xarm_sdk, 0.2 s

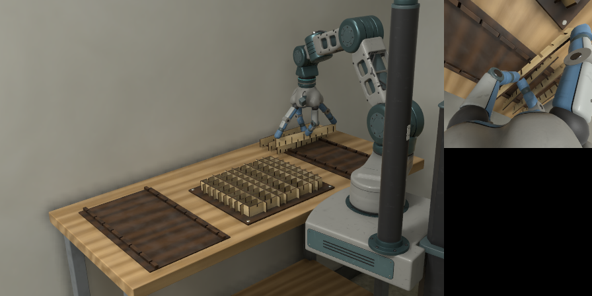R 503 -317 80, 0 -1 -100, 95 -30 0, 0, tips 0 -8 156, 117 0 144, 0 8 157, -117 0 144. Base. Camera -581 1227 776, 64 -67 -37, -73 -68 -4
arm.set_servo_cartesian([502.7, -316.8, 79.7, 179.8, 0.3, 72.3])
arm.set_gripper_position(0)
arm.move_thumb(0.0, -7.8, 155.8)
arm.move_index(117.2, 0.0, 143.6)
arm.move_middle(0.0, 8.0, 157.0)
arm.move_ring(-116.9, 0.0, 144.1)
base.move(0.0, 0.0, 0.0)

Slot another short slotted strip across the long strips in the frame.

arm.set_servo_cartesian([495.9, -255.6, 79.6, 179.8, 0.3, 60.3])
arm.move_thumb(0.0, 19.2, 135.8)
arm.move_index(110.9, 0.0, 148.1)
arm.move_middle(0.0, -33.3, 118.6)
arm.move_ring(-109.9, 0.0, 149.1)
base.move(0.1, 0.0, 0.0)
